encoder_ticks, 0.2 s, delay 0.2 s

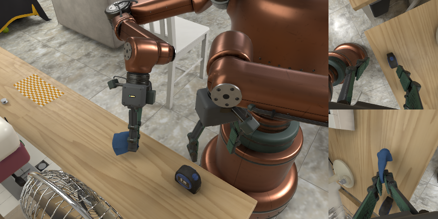R joints 47 66 -39 131 55 -76 133, 623 -213 817, 46 23 -86, -77 -37 -51, 7. L joints 101 42 -71 86 -83 94 -63, 574 12 916, 1 0 -100, 78 -62 0, 85. Torso joints 257. Camera 971 173 1466, -56 -43 -71, -61 80 -1
2579,2799,1604,3542,2679,1183,3558,7,3193,2522,1240,3023,1105,3119,1335,85,257

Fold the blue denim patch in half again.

2426,2871,1674,3556,2687,1457,3350,2,3194,2522,1240,3023,1105,3120,1335,85,257
